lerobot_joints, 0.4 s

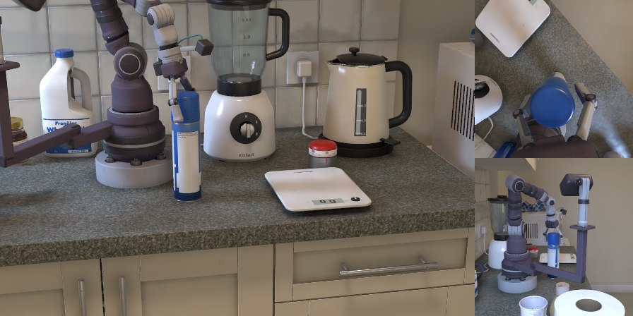R joints -39 -25 -45 136 18 47 -37, 180 -45 179, 23 7 -97, 28 -96 0, 71. Camera 1094 -1198 571, -54 78 -31, 82 57 -1
{"j1.pos": -39.2, "j2.pos": -25.0, "j3.pos": -45.5, "j4.pos": 136.3, "j5.pos": 18.0, "j6.pos": 46.7, "j7.pos": -36.6, "grip.pos": 77}

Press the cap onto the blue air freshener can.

{"j1.pos": -39.1, "j2.pos": -23.0, "j3.pos": -43.3, "j4.pos": 131.2, "j5.pos": 20.0, "j6.pos": 53.3, "j7.pos": -36.6, "grip.pos": 77}
